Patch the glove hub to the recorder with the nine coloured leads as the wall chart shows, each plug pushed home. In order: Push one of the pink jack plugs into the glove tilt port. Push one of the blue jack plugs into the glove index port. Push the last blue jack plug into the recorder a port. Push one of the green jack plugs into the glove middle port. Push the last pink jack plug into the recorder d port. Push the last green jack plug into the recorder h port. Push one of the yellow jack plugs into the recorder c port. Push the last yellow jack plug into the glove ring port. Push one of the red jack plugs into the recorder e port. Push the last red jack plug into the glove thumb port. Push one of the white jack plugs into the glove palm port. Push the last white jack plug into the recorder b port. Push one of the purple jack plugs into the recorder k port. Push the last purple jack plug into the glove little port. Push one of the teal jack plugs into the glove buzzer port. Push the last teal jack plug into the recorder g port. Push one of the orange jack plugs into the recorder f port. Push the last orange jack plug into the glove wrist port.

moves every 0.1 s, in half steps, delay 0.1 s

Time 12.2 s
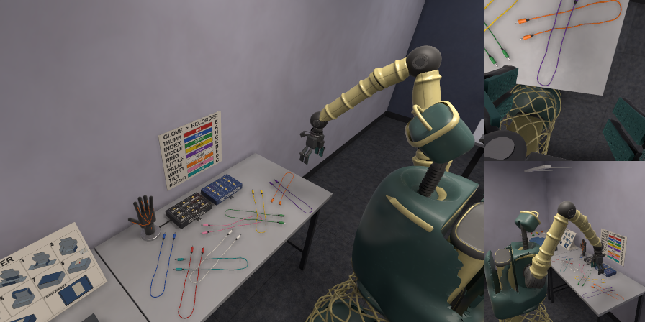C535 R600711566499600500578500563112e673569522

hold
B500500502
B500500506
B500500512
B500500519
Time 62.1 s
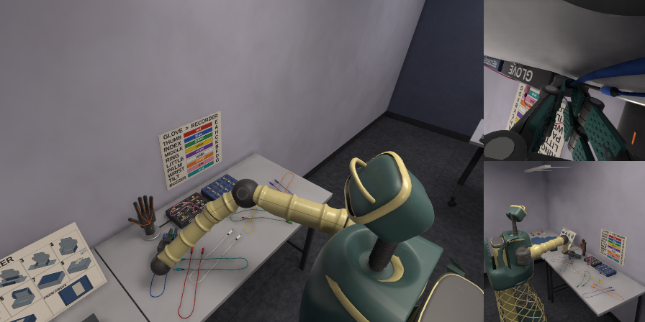C535 R421773485500531595400500500011e510679460

R501412519479518502500e522442532
R501412528473522502500e525446535
R501410539471524503500e526452537
R503416544471524503500e527466539
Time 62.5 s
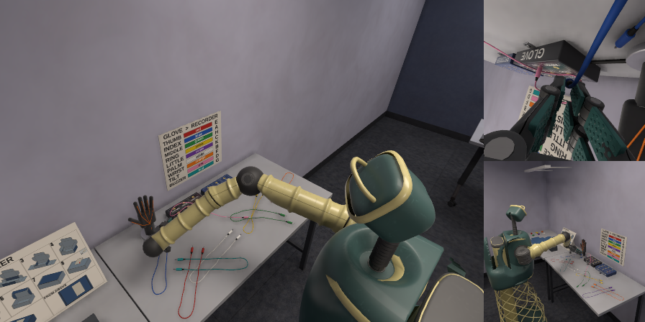C535 R420753490512547588401500514011e515667468

R505432548470526506500
R505454550471526508500
R505478548473524509500
R505494548474524511500
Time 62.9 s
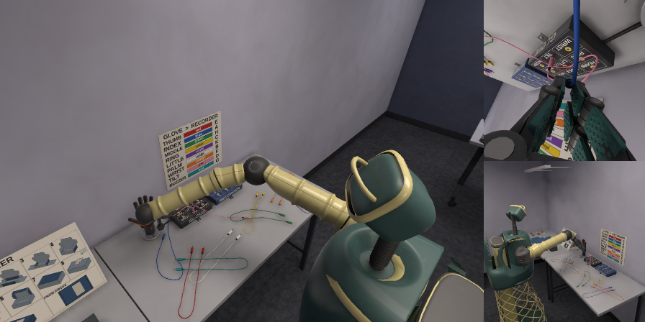C535 R421740500525566571405501533011e520665475

R506502547475524513500
R508502546473524513500e520526533
R508500546474524515500
R509502548476524516500
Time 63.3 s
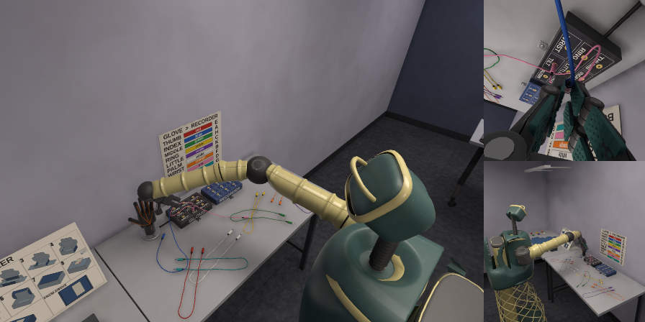C535 R423740511529581550413501549011e524670481

R509504544477522518500
R509504542477524518500
R509504542477524518500
R511504543478524520500
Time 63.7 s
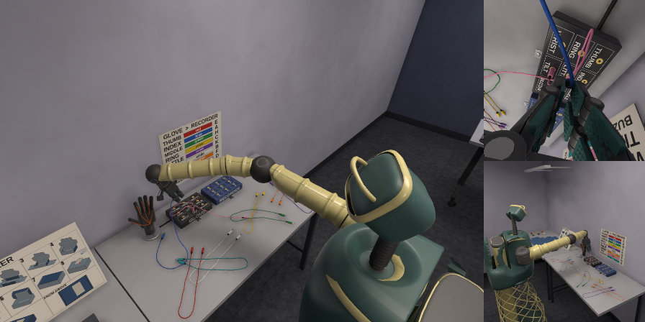C535 R424741520525592529424501565011e528673487

R511504543479524522500
R510504541481524523500e539516542
R510506539481524523500e542522543
R510506539482524525500
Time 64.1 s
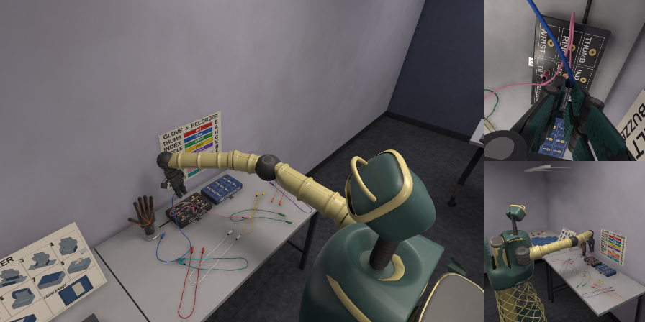C535 R427742530513599511437500578011e536677496

R510506539485524526500
R509506537485524526500
R508510531485524526500
R507516527487524527500
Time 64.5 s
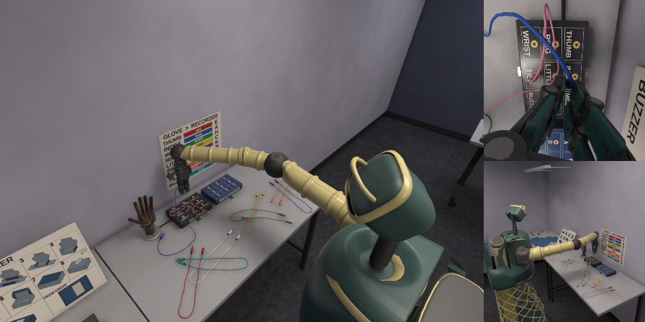C535 R429744539495600497452500588011e548680506

R508530518489524526500
R506546510489522526500e568540544
R505560502493516520500
R504562498496508512500
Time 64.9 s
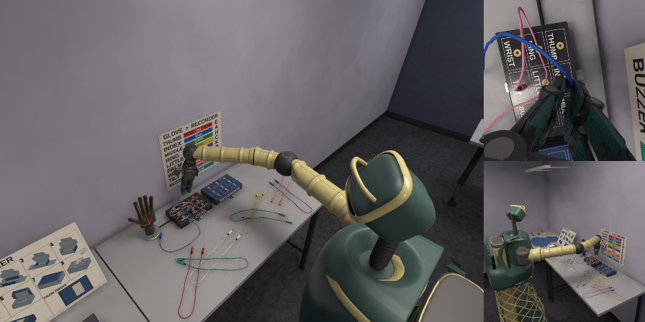C535 R430752543475597492468500595011e560687515

R501546497
R501528497499502503500e505520502
R502510499e501512502
R502504499e503506501
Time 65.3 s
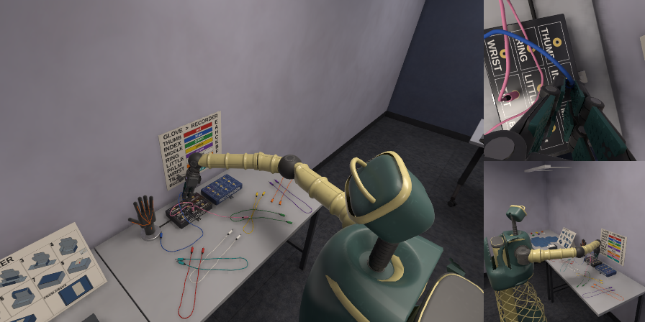C535 R430760542471595491471501596011e562691516

R499502498
R497500497
hold
R498500501
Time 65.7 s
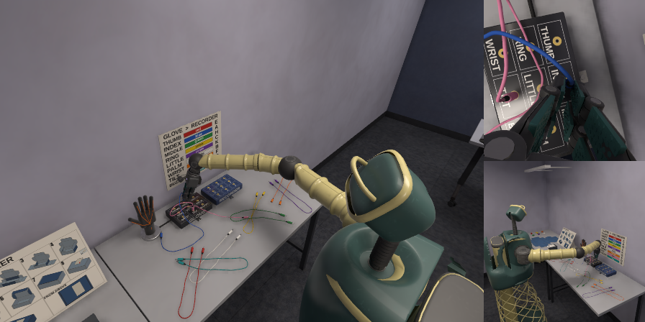C535 R430761542471595491471500596011e562692516

R496504502
R494508500
R496510500
R500510500
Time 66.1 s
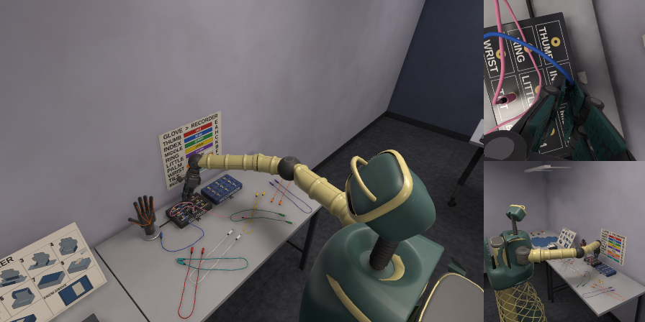C535 R429762543471595491471500596011e560693515

R502510499
R502508499
R500508500
R500510500
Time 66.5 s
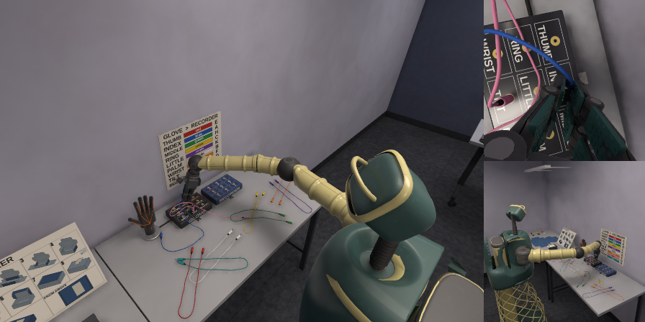C535 R429763543470595491471500596011e561693515

hold
hold
R500502500
R502496499
R503496501
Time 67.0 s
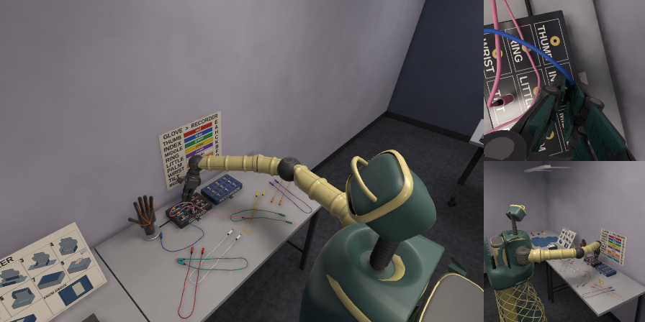C535 R429763543471595491471500596011e561693515

R503498501
R500502500
R500506500
hold
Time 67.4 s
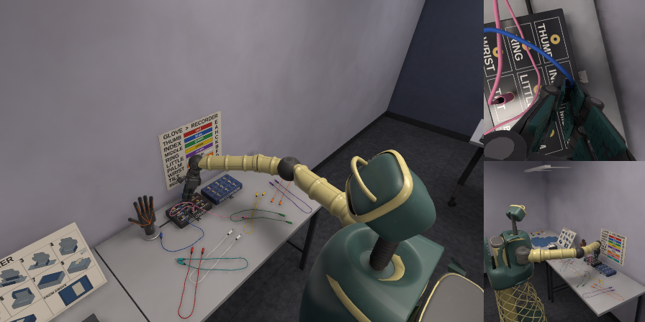C535 R430764543471595491471500596011e561693515

R500504500
R500502500
hold
R500502500
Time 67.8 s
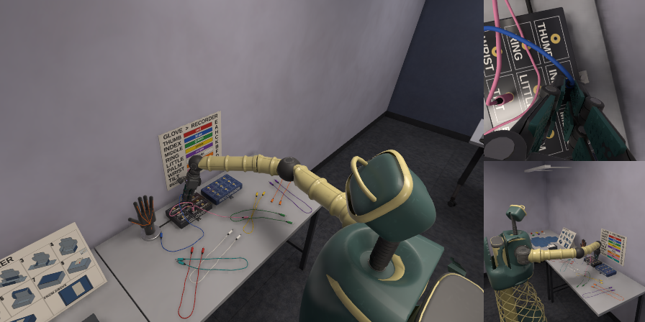C535 R430764543471595491471500596011e561693515

R500508500
R500516500
R500520500
R500520500
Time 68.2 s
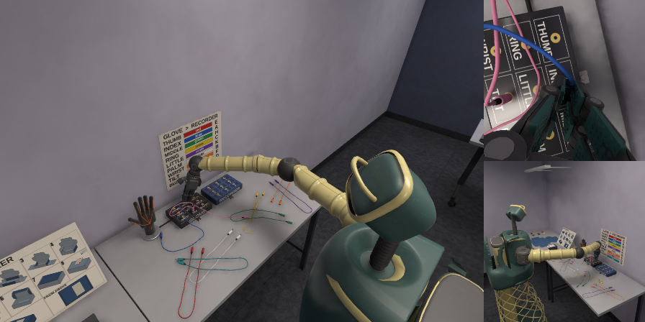C535 R430766543471595491471500596011e561694515

R500520500e495516498
R500520500
hold
R500512500
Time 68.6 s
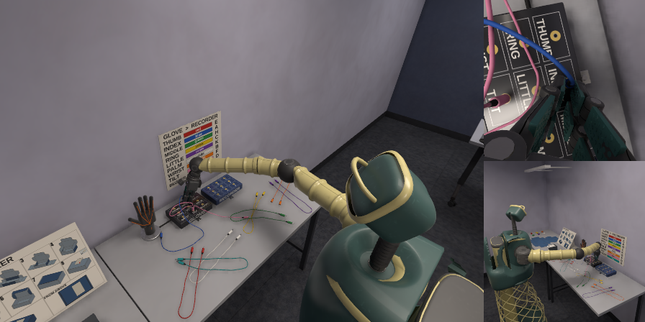C535 R430767543470595491471500596011e561695515

R500504500
R500498500
R500496500
hold
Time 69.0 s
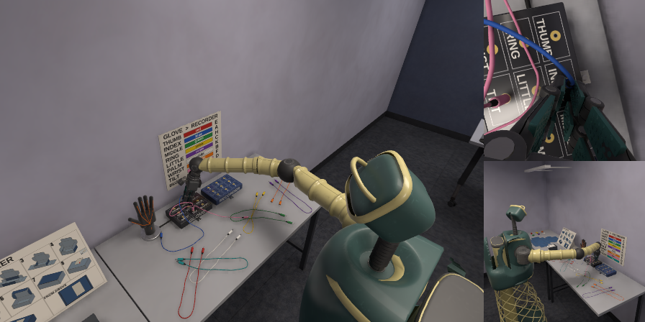C535 R430767543471595491471500596011e561695515

hold
R500496500502500499514
R500496500500500500511
hold
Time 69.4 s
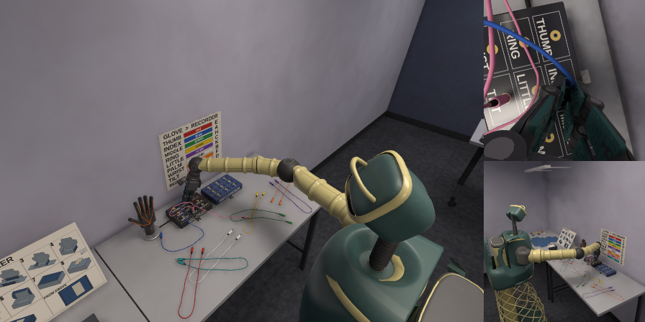C535 R430766543471595491471500596023e560694515

hold
R499494498
R499482498
R500460500502498499500
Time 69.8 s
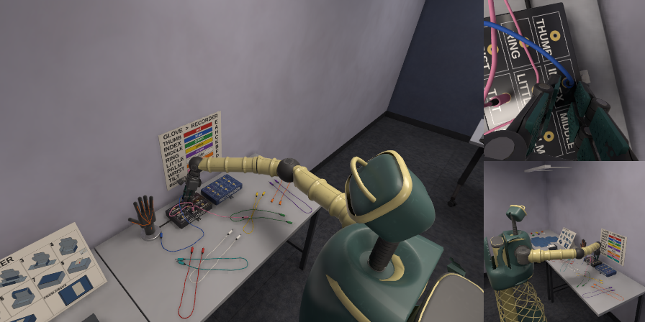C535 R430765543471595491471500596022e561693515

R500436500502496499500e502472504
R501426497500490500500
R504436490499478498500
R511456474500468496512
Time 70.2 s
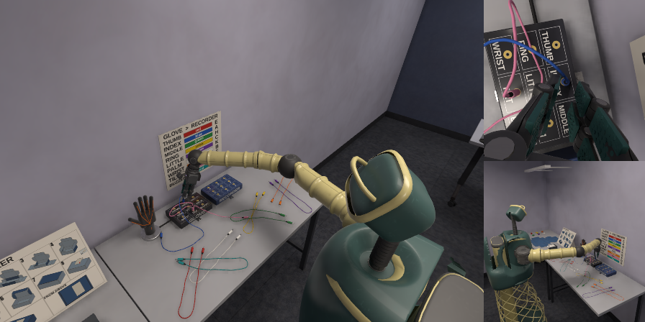C535 R430752543472595490465500594022e561687516

R518474454502466495500
R523490441503466492500e514490507
R520494433505464491500e508492503
R508496436507466491500e490494496
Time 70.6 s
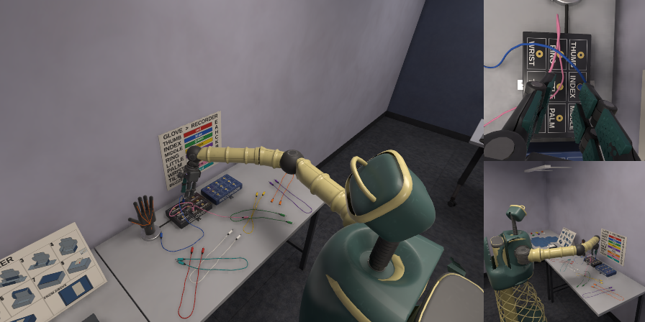C535 R435747530481597486439499579034e564683517

R495496446508466488500
R485496454508466488500
R480496456511470489500
R478496457515470489500
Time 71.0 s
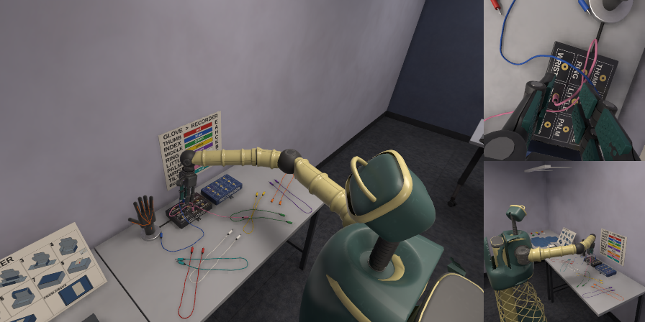C535 R433746520491599489423500564034e556680512

R477494455515470489500
R477494453517470489500e451486466
R477496453521472487500e457486464
R477496455523472488508
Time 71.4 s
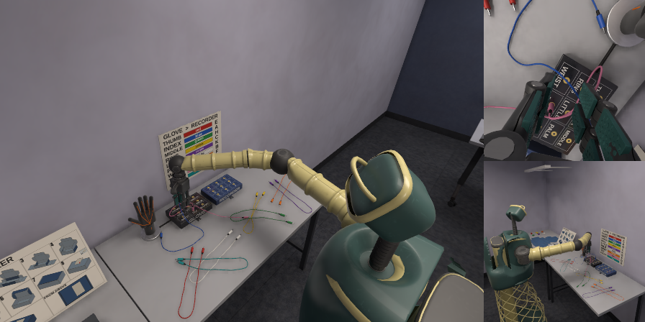C535 R427745509502600503409500542034e546677505

R478494453524472490500
R479492450525474492500
R480494452527476493500e467476466
R481492454530478494500e464478465
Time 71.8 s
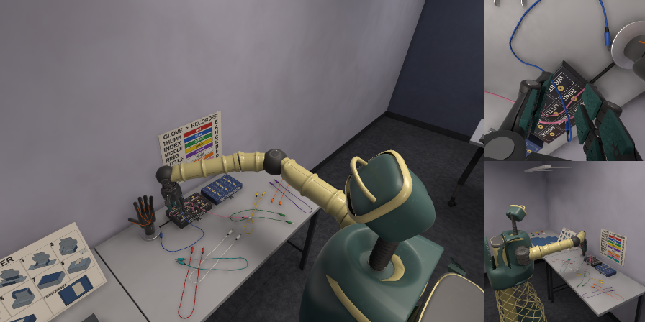C535 R423744500506598521403500525042e538671497

R483494453530478494500
R482494451530478494500
R483494453531480496500
R483498453532482498500e468478459
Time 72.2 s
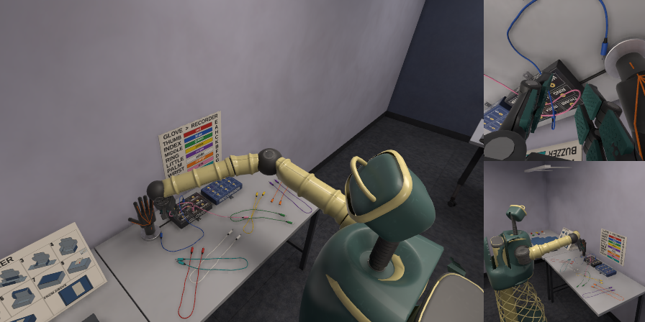C535 R419743489504590543400500509042e531664488

R483502453532482500500e465486458
R481514458534484499500
R476524467535484501500
R469536472534484503500
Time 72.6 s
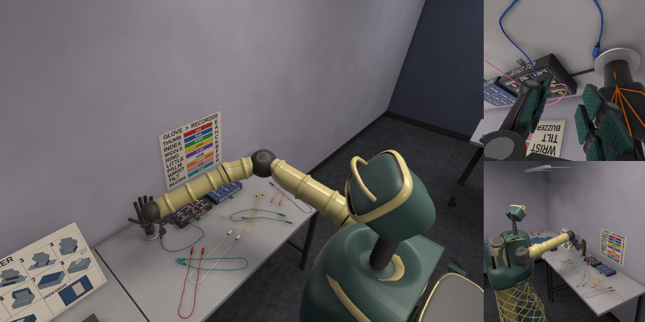C535 R415745480498576565400501496042e523662478

R463548478534486503500e457530442
R462556486534488503500e456544440
R465558493536488504500e458548440
R470556495535488505500e465550445
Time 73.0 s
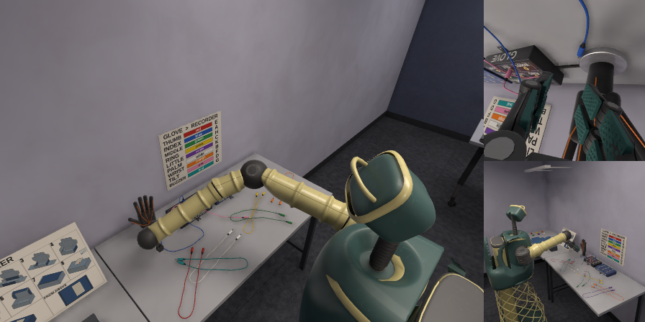C535 R407756476489556582401501486042e513670464

R476556495531488507500e469552450
R484548498524490505500e476548462
R493536499512496504500
R500518500
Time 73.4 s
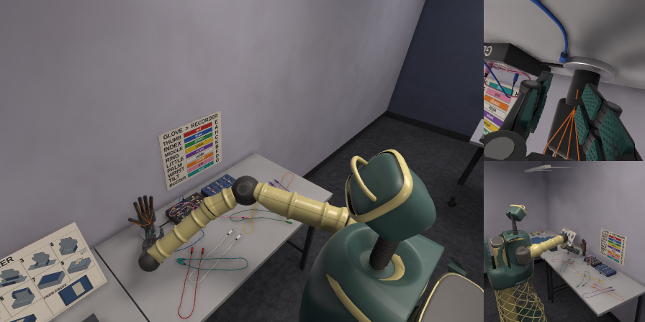C535 R402767476481538590402501479042e508680456

R503506501
hold
hold
hold
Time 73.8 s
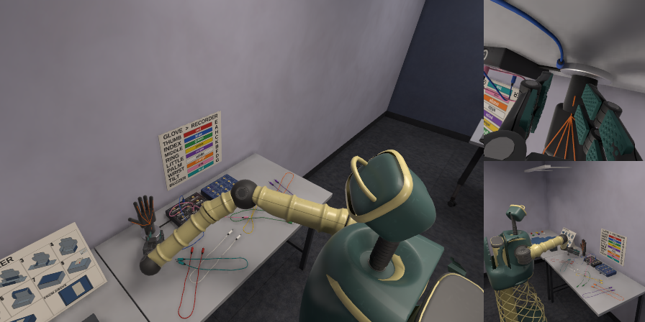C535 R402769475480538591402500479042e508681456

R506508510500500500484
R515518520
R518522523
R515520522
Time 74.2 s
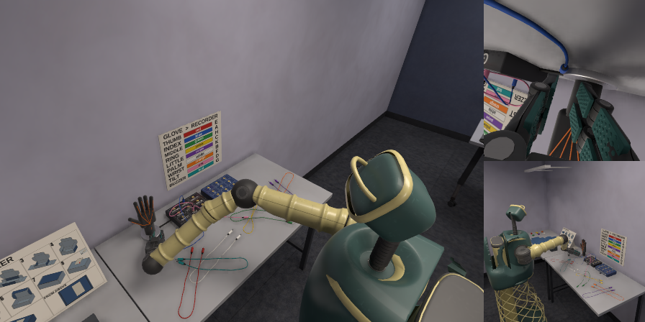C535 R405773480480537591402500479026e509681458

R508520520e508512514
R503518518e503518512
R501514513
hold
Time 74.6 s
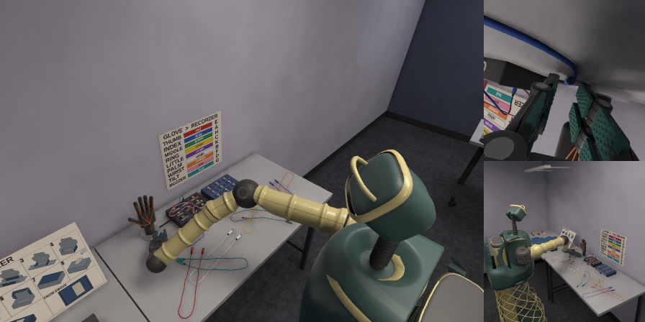C535 R406776483480538591402500479026e510684460

R502502499
R502500499500500500474
R500500500
hold
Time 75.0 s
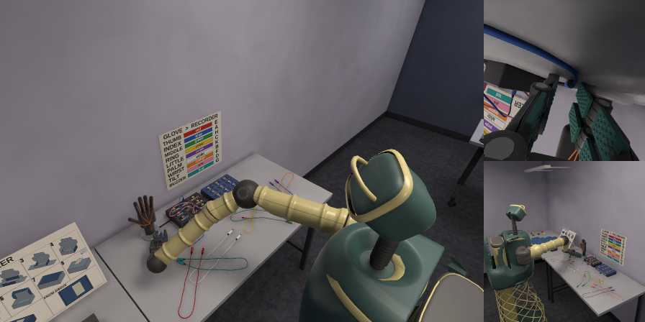C535 R406776483480538591402500479005e510684460

hold
hold
hold
R502498499
R509498496
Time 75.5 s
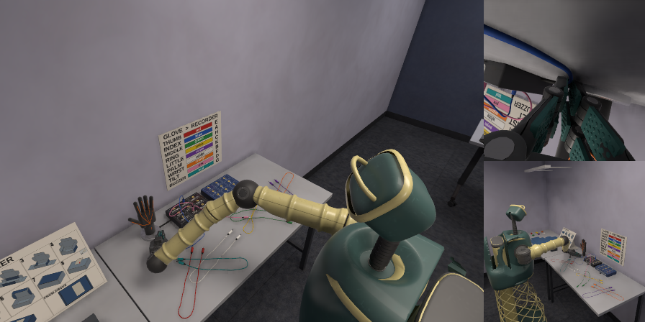C535 R406776483480538591402500479005e510684460

R518498491
R529498486
R534498484e509484516
R533500484e509490516
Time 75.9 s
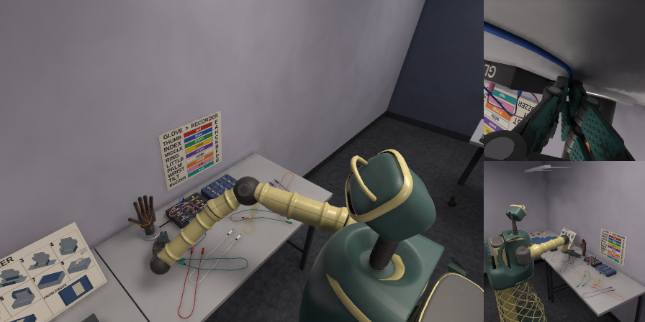C535 R412776480480537591402500478005e511681463

R525500487500500500536
R514500492
hold
hold
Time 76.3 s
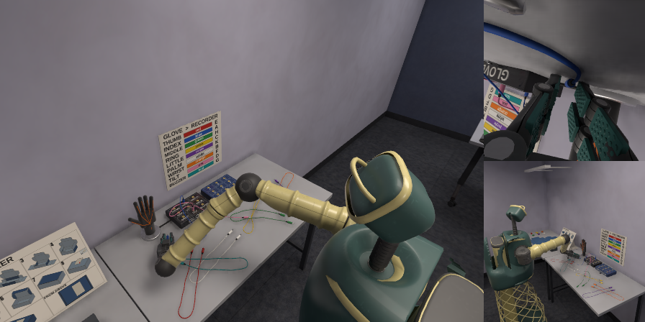C535 R415776478480537590402500478041e512679464

hold
hold
R501500502
R498500512
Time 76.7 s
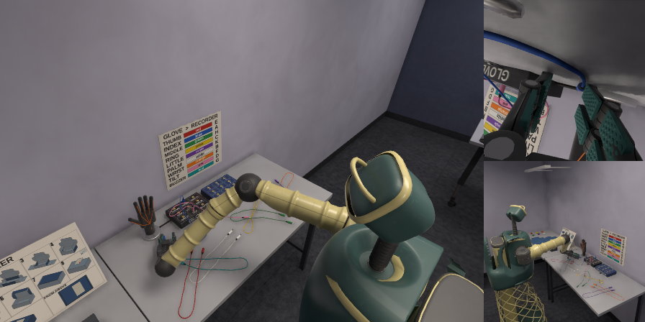C535 R415776479480537590402500478042e512679464

R497500519
R497502514
R500506504
R500506500
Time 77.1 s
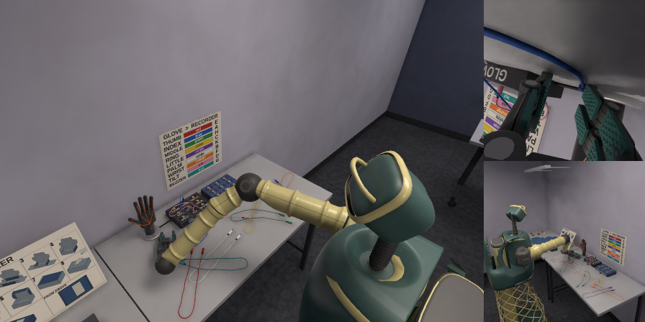C535 R415776481480537591402500478042e512679464

hold
hold
R500490500
R497476499e506486508
R492474497502490499500e502480506
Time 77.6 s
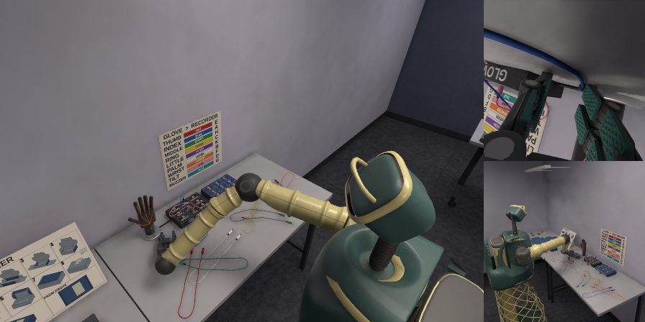C535 R415775481480537591402500478042e513678465

R486484493504480500500e503476503
R483492490507476501500e503480501
R481496491507474501500e503482503
R482496492506474504500
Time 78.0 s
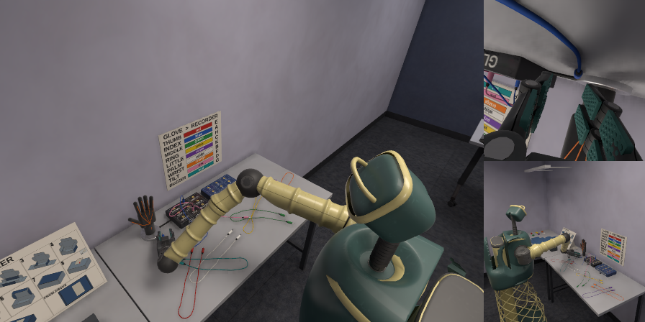C535 R411772480466534588407501464042e513673466

R484496493506476504500
R490496496
R497498497500496500500
hold
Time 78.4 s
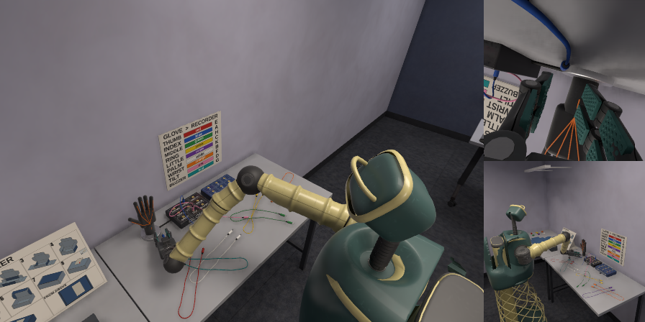C535 R409771478454530584412500452042e513671466

hold
R503510514
R504522524500502500500
R500524526e504522509
